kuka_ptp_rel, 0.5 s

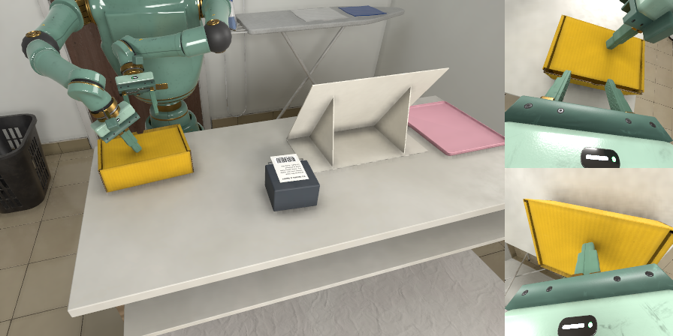R joints 93 12 -87 53 128 -91 33, 618 -41 874, -7 34 -94, 52 -79 -32, 0. L joints 96 2 -101 109 90 -133 167, 486 -23 910, 70 16 -69, 22 -98 0, 64. Torso joints 257. Base. Camera 1430 157 1400, -77 13 -62, 17 99 -1

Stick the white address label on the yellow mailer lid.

R: PTP_REL {A1 2.37, A2 1.04, A3 0.90, A4 0.57, A5 2.39, A6 -3.35, A7 1.57}
R: GRIP(0.2)
